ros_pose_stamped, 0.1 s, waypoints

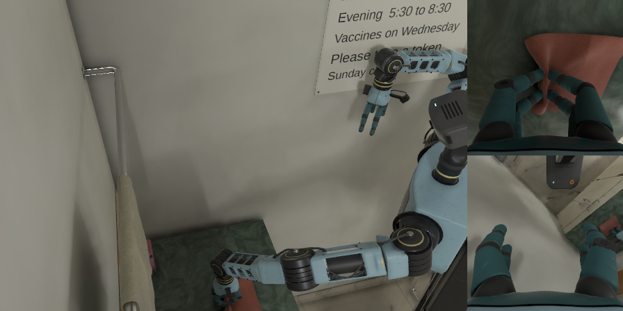R 308 -237 1367, 0 0 -100, 0 100 0, 112, tips 19 -66 131, 19 66 131, -19 66 131, -19 -66 131. L 542 345 864, -2 -2 -100, -70 -71 3, 2, tips 18 10 128, 19 -8 128, -19 -9 128, -19 9 128. Camera 143 977 2161, 39 -66 -65, -86 -51 0
right_pose: {position: {x: 0.3079, y: -0.2367, z: 1.3670}, orientation: {x: -0.001, y: -1.000, z: -0.001, w: 0.001}}
right_gripper: {position: 0.1117}
right_thumb: {thumb_x: 0.0186, thumb_y: -0.0658, thumb_z: 0.1312}
right_index: {index_x: 0.0186, index_y: 0.0657, index_z: 0.1312}
right_middle: {middle_x: -0.0186, middle_y: 0.0657, middle_z: 0.1312}
right_ring: {ring_x: -0.0186, ring_y: -0.0657, ring_z: 0.1312}
left_pose: {position: {x: 0.5418, y: 0.3447, z: 0.8639}, orientation: {x: 0.924, y: -0.381, z: -0.007, w: 0.015}}
left_gripper: {position: 0.0020}
left_thumb: {thumb_x: 0.0180, thumb_y: 0.0098, thumb_z: 0.1280}
left_index: {index_x: 0.0186, index_y: -0.0084, index_z: 0.1279}
left_middle: {middle_x: -0.0186, middle_y: -0.0093, middle_z: 0.1278}
left_ring: {ring_x: -0.0186, ring_y: 0.0087, ring_z: 0.1278}

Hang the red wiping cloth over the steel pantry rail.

right_pose: {position: {x: 0.3081, y: -0.2371, z: 1.3673}, orientation: {x: -0.001, y: -1.000, z: 0.000, w: 0.000}}
left_pose: {position: {x: 0.5395, y: 0.3426, z: 0.8621}, orientation: {x: 0.927, y: -0.375, z: -0.005, w: 0.017}}
left_gripper: {position: 0.0000}
left_thumb: {thumb_x: 0.0191, thumb_y: -0.0049, thumb_z: 0.1209}
left_index: {index_x: 0.0186, index_y: 0.0156, index_z: 0.1139}
left_middle: {middle_x: -0.0186, middle_y: 0.0155, middle_z: 0.1138}
left_ring: {ring_x: -0.0186, ring_y: -0.0153, ring_z: 0.1138}
